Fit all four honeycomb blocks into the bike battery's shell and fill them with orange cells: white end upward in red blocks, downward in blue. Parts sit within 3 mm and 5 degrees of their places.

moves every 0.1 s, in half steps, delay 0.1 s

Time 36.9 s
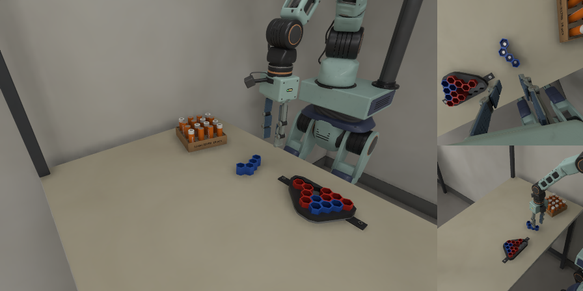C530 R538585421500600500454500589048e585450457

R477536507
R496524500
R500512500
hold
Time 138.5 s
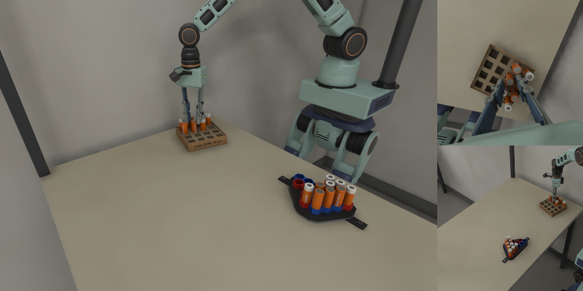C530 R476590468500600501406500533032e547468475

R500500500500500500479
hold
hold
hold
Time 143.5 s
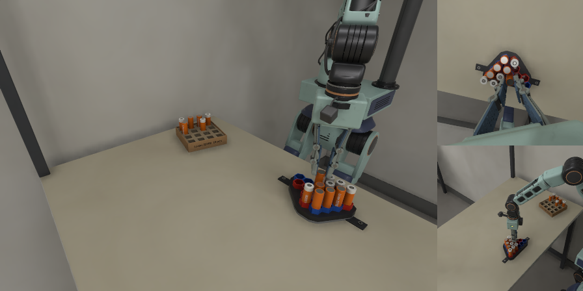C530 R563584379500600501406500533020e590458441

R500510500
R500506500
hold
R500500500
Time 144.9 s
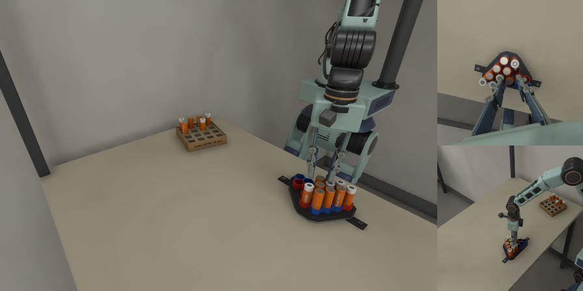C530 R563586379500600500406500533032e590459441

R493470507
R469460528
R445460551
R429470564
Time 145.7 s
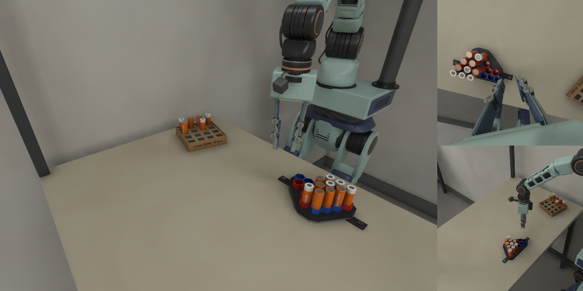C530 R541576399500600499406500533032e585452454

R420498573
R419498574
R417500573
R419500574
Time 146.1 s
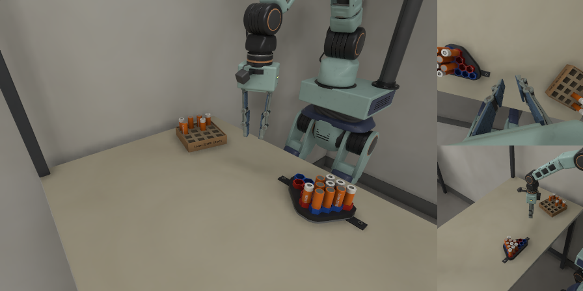C530 R523576415500600499406500533032e577452460

R419500574
R417498573
R419498574502500501500
R419498574
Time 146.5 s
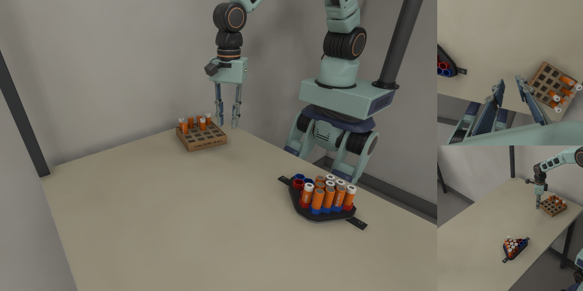C530 R505576431500600499406501533032e569454465

R417498573
R420500573
R420502573
R420508573e453532515
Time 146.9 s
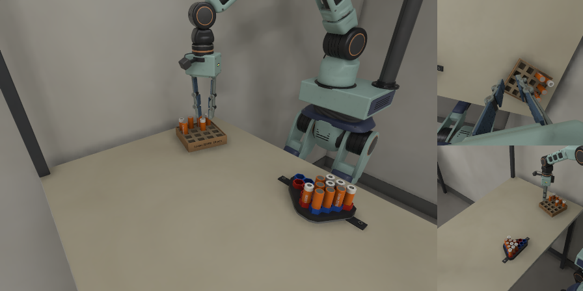C530 R486575448501600500406501533032e559459470

R421516571
R435528559
R451536545
R474532524
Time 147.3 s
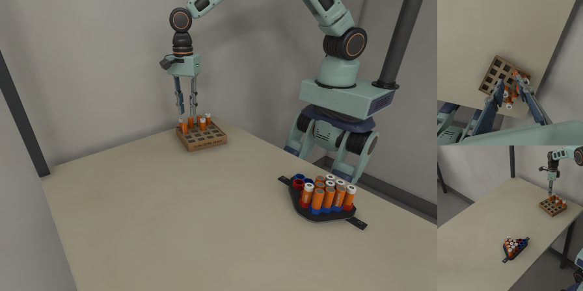C530 R471580462501600499406501533032e548467474

R490526508
hold
R501504498
hold
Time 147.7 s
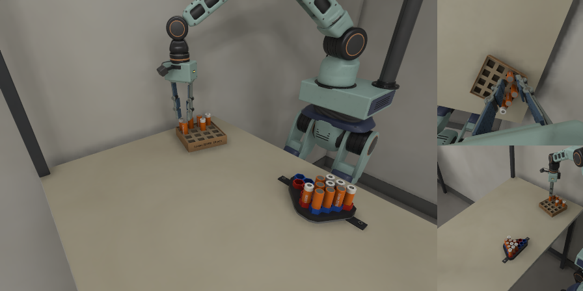C530 R468585464500600499406500533032e544471475

hold
R500500500
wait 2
R500514500
R499526502
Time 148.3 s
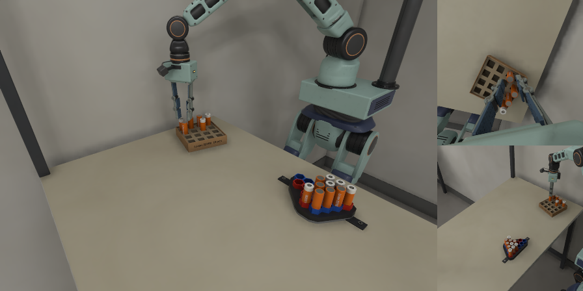C530 R468585464500600500406500533032e544471475

R499526502
R500518500
R500512500
hold
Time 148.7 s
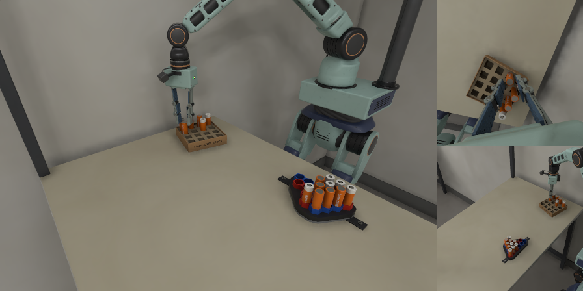C530 R468590464500600500406500533032e542473475

hold
R500500500500500500479
hold
R500500500
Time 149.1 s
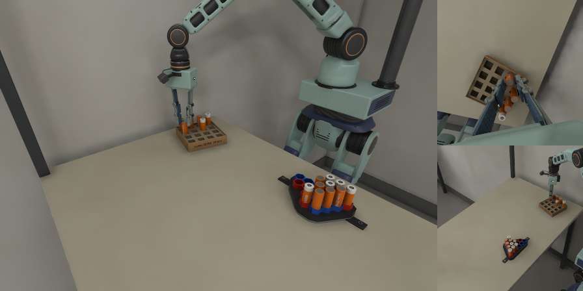C530 R468590464500600500406500533025e542473475

hold
hold
hold
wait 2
R500486500
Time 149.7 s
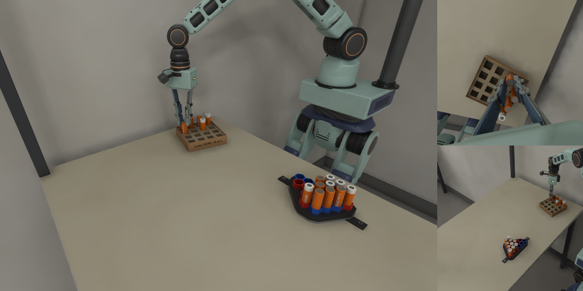C530 R468590464500600500406500533020e542473475

R500470500
R503452499
R509446494
R528456477
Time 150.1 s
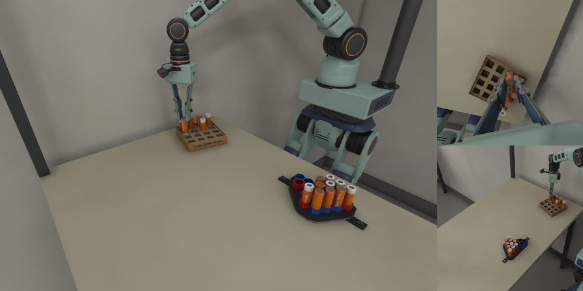C530 R468584464500600500406500533020e544471475

R551474459
R569488442
R579494434
R582498433
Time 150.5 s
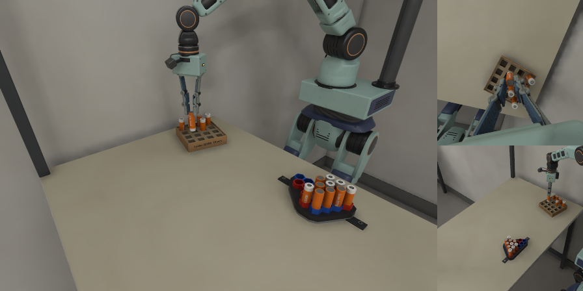C530 R478578456499600500406500533020e553463473

R582500433
R582502433
R582500433
R583500434
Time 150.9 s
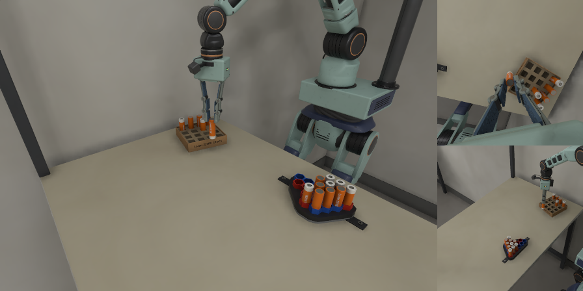C530 R497578441499600500406499533020e563456468

R582500433
R583500431
R583500431
R582500433
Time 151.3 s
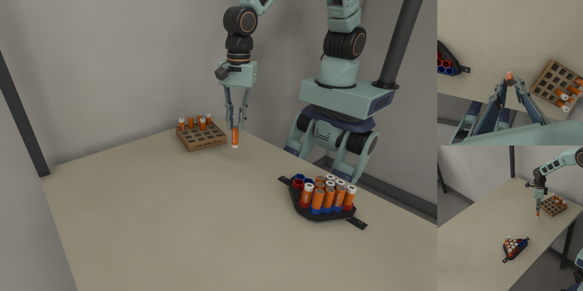C530 R515578426499600500406499533020e573452463

R581500435
R581500435
R582500433
R583500431
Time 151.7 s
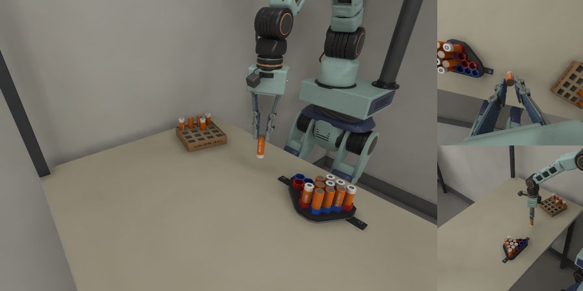C530 R533578412500600500406499533020e581451459

R583500431
R582504433e533504469
R578508435
R568510443
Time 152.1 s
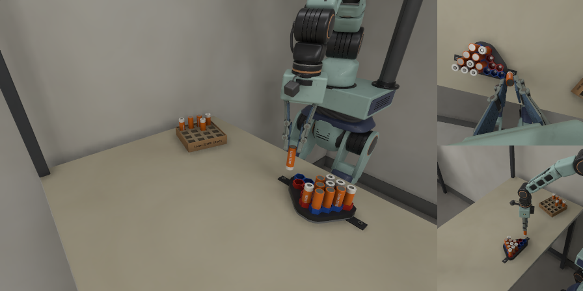C530 R552578397500600500406499533020e588451453

R556514455498500499500
R535512470
R522506480
R510502492
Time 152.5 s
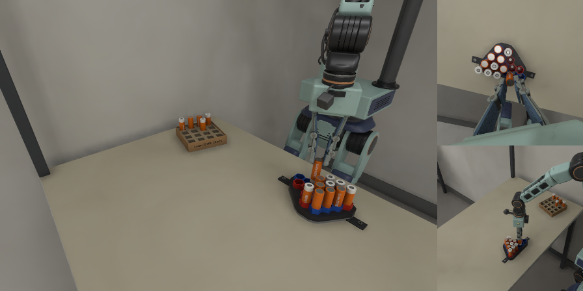C530 R564581387500600500406500533020e592453447

hold
hold
hold
hold
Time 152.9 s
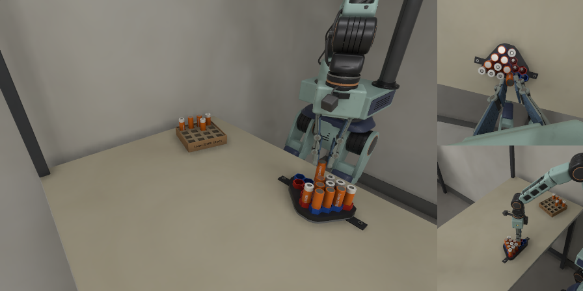C530 R565581386500600500406500533020e592454447

R502502501
R503504499
R501508498
R500510500
R500510500
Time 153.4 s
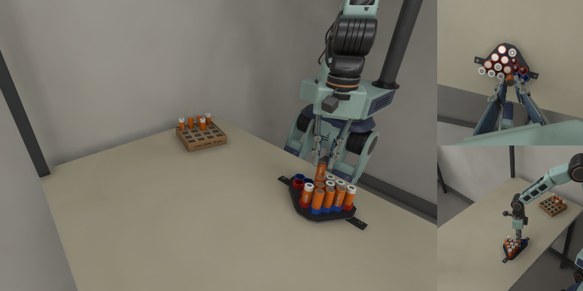C530 R566582385500600500406500533020e592454446

R500508500
R500510500
R500510500
R500510500
